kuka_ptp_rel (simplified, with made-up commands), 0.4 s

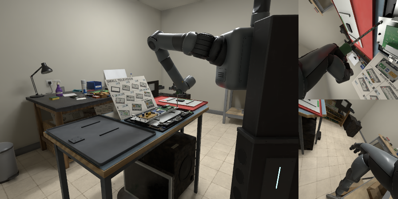R joints 81 120 -105 114 109 -29 -12, 469 -514 184, 0 0 -100, 98 21 0, 96, tips 17 -26 116, 31 121 114, 6 122 115, -20 122 111. L joints 93 67 -137 121 -6 -81 52, 579 310 176, 50 85 -17, -83 53 19, 0, tips 23 -35 94, 25 -43 67, 6 -39 66, -13 -37 59. Torso joints 730. Base. Camera -684 453 370, 98 2 -22, 1 -100 -1

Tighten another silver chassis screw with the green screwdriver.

R: PTP_REL {A1 0.13, A2 0.17, A3 0.20, A4 0.10, A5 -0.05, A6 -0.33, A7 0.12}
L: PTP_REL {A1 -7.44, A2 10.19, A3 6.90, A4 -2.36, A5 -20.77, A6 17.56, A7 -2.70}
SET_torso({t1 -2.0})
